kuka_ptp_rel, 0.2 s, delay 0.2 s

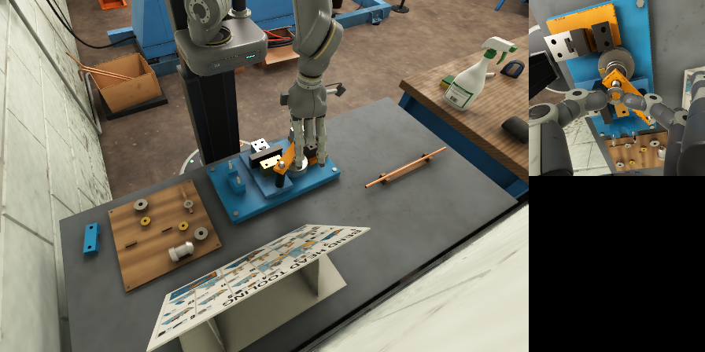R joints -45 28 -44 115 11 55 -13, 534 67 179, 0 -1 -100, 96 -26 0, 19, tips 0 -24 158, 30 106 171, 0 18 160, -30 100 173. Torso joints 840. Base. Camera 967 -287 729, -51 29 -81, 47 88 2

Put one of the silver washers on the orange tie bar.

PTP_REL {A1 0.09, A2 0.09, A3 0.05, A4 -0.10, A5 0.03, A6 0.06, A7 -0.07}
GRIP(4.6)
